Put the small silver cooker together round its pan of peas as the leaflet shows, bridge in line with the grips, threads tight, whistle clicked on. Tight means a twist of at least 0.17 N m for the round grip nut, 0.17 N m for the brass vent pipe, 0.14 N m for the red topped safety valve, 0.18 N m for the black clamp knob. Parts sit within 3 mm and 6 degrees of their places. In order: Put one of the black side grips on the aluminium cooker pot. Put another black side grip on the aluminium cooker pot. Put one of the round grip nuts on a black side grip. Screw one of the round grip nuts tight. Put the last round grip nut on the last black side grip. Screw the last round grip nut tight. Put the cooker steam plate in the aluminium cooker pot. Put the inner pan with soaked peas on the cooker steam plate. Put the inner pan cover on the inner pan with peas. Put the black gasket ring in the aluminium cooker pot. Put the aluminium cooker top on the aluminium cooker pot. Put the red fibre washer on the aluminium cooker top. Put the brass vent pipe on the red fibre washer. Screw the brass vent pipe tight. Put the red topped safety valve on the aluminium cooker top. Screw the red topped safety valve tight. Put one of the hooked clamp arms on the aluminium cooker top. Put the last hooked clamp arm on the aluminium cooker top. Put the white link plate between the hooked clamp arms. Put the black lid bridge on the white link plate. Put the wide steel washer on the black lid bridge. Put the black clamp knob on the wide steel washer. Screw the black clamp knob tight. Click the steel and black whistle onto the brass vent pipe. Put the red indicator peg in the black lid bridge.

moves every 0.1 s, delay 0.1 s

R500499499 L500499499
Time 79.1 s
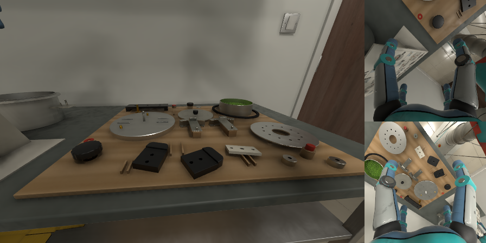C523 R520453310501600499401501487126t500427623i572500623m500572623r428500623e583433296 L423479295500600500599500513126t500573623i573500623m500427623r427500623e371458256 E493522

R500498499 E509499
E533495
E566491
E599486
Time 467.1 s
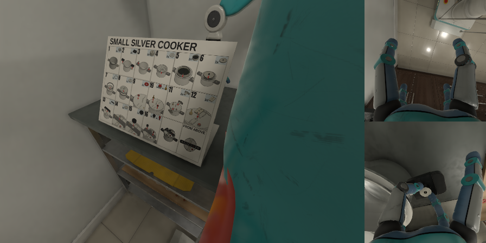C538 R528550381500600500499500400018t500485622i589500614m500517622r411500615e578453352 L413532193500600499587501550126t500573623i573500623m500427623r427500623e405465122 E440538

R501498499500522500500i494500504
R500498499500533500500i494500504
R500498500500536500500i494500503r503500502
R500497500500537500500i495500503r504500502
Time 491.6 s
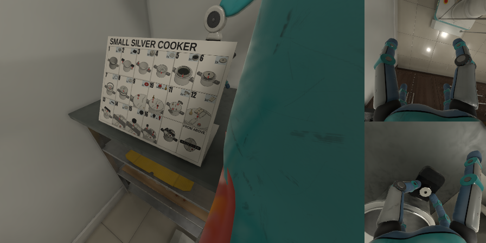C538 R527550381501600500442501418029t500479623i592500612m500521623r409500613e578454352 L413532193500600499587501550126t500573623i573500623m500427623r427500623e405465122 E440538

R501498499500453500500r495500495
R501499499500461500500i502500499r497500497
R500499500500480500500r497500497
R500498500
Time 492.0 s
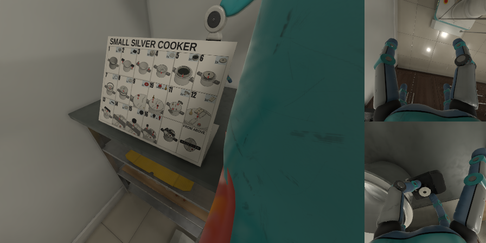C538 R528550381501600501499501400029t500479623i596500609m500521623r407500611e578453351 L413532193500600499587501550126t500573623i573500623m500427623r427500623e405465122 E440538

Rr497500497
Rr497500497
Rt500505500m500496500
hold
Rt500505500m500496500
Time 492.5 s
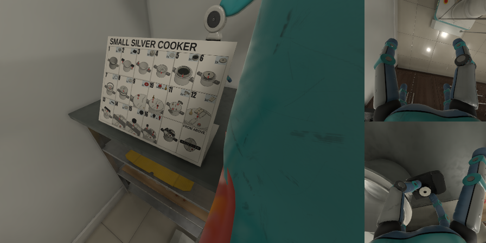C538 R528550381501600501500501400026t500481623i596500608m500520623r407500611e578454352 L413532193500600499587501550126t500573623i573500623m500427623r427500623e405465122 E440538

Rt500502500m500496500
Rt500500499m500496500
Rt500502499m500499500
Rt500507497i498500501m500494497r498500498
Rt500511495i496500504m500488494r501500500
Rt500513494i495500504m500484492r503500502
Ri495500504m500485492r504500503
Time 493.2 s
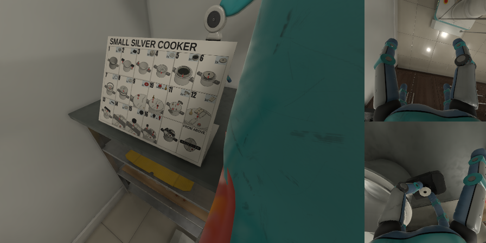C538 R528550381501600501500501400019t500484623i594500610m500516623r408500612e578454351 L413532193500600499587501550126t500573623i573500623m500427623r427500623e405465122 E440538

Ri495500504m500485492r503500502
R500499499i495500504r502500501
Ri494500504
Ri494500504
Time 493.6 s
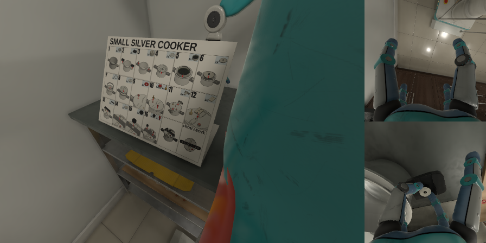C538 R528550381501600501500501400018t500485623i589500614m500516622r416500618e578454352 L413532193500600499587501550126t500573623i573500623m500427623r427500623e405465122 E440538

R500499499500507500500i494500504r499500499
R500499499500522500500i494500503
R500499499500533500500
R500499499500537500500
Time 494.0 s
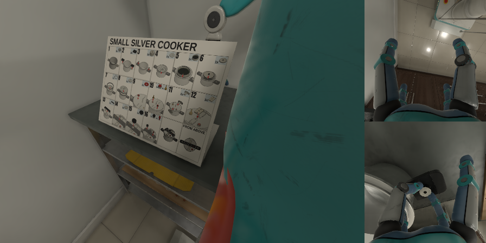C538 R527550381501600501485501401018t500485623i582500619m500515622r419500620e578454352 L413532193500600499587501550126t500573623i573500623m500427623r427500623e405465122 E440538

R500499499500538500500i496500502
R500498499500538501500
R499498499499531501500
R500499500499516500500
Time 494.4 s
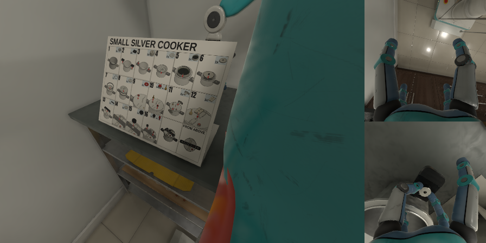C538 R527550381501600501434501425018t500485623i578500621m500515622r419500620e578454351 L413532193500600499587501550126t500573623i573500623m500427623r427500623e405465122 E440538

R500498500
R500498500
hold
Rt500507497m500492496r498500499
Rt500501500m500499500r499500500
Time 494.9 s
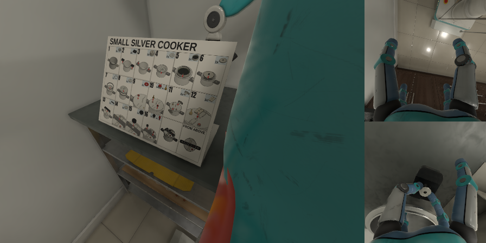C538 R527550381501600500424501435018t500485623i576500622m500515622r419500620e578454352 L413532193500600499587501550126t500573623i573500623m500427623r427500623e405465122 E440538

Rt500499500m500501500
Rt500497500m500502500
Rt500497499m500503499
Rm500503500r501500501
